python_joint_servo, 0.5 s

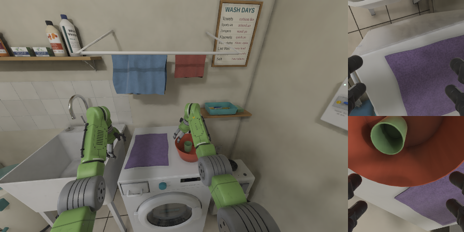R joints -3 64 13 39 150 111 17, 800 -140 160, 41 12 -91, -62 77 -18, 100, tips 19 -59 147, 18 58 147, -18 58 147, -18 -58 147. L joints 8 46 41 37 130 141 -77, 706 267 167, 25 -4 -97, 93 -27 25, 100, tips 18 58 147, 18 -58 147, -18 -58 147, -18 58 147. Torso joints 618. Camera 127 -9 654, 89 -9 -45, -11 -99 0
right.servo_j([-0.044, 1.125, 0.226, 0.673, 2.612, 1.941, 0.297])
right.gripper.move(0.100)
right.move_thumb(0.019, -0.059, 0.147)
right.move_index(0.018, 0.058, 0.147)
right.move_middle(-0.018, 0.058, 0.147)
right.move_ring(-0.018, -0.058, 0.147)
left.servo_j([0.139, 0.803, 0.715, 0.642, 2.264, 2.461, -1.343])
left.gripper.move(0.100)
left.move_thumb(0.018, 0.058, 0.147)
left.move_index(0.018, -0.058, 0.147)
left.move_middle(-0.018, -0.058, 0.147)
left.move_ring(-0.018, 0.058, 0.147)
torso.move(0.618)

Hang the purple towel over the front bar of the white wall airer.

right.servo_j([-0.178, 1.107, 0.287, 0.635, 2.486, 2.023, 0.012])
right.gripper.move(0.101)
right.move_index(0.018, 0.058, 0.146)
left.servo_j([0.062, 0.860, 0.535, 0.713, 2.342, 2.293, -1.033])
